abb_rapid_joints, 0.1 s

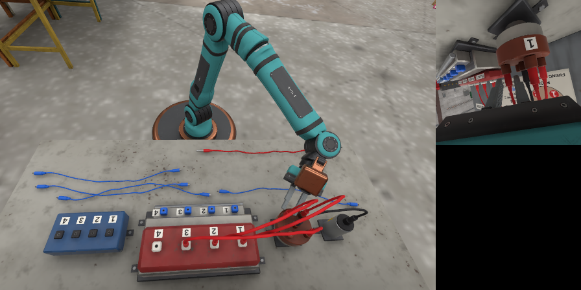R joints -13 10 104 -73 64 105, 823 -25 125, 48 -77 -41, 85 53 0, 24. Base. Camera 892 -355 720, -50 32 -81, 44 89 8
MoveAbsJ [-12.7,9.9,103.6,-73.4,63.9,105.4], vmax, fine, tool0;
g_MoveTo 23.6;
Set_base [0.0,0.0,0.0];

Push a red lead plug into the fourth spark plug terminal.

MoveAbsJ [-15.9,8.1,103.8,-71.3,67.1,104.4], vmax, fine, tool0;
Set_base [0.2,0.0,0.0];
